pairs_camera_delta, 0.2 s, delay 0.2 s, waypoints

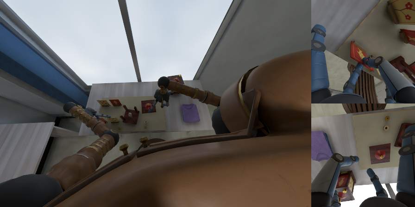R 53 -13 936, 0 44 90, -67 -67 32, 42, tips 0 -31 179, 142 0 161, 0 31 179, -146 0 158. L -565 148 1009, 21 42 88, -5 -90 44, 0, tips 0 9 178, 134 0 167, 0 -8 178, -134 0 167. Camera 1846, 0 -44 -90

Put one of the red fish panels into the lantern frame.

R: position x=+1 y=-1 z=+0 rotation rx=+0.1 ry=+0.0 rz=-0.2 grip=+1 thumb thumb_x=+0 thumb_y=+0 thumb_z=+0 index index_x=+4 index_y=+0 index_z=-4 middle middle_x=+0 middle_y=-1 middle_z=+0 | L: position x=+0 y=-3 z=-5 rotation rx=+0.2 ry=-0.7 rz=+0.3 thumb thumb_x=+0 thumb_y=-14 thumb_z=-9 index index_x=-13 index_y=+0 index_z=+8 middle middle_x=+0 middle_y=+21 middle_z=-14 ring ring_x=+13 ring_y=+0 ring_z=+8
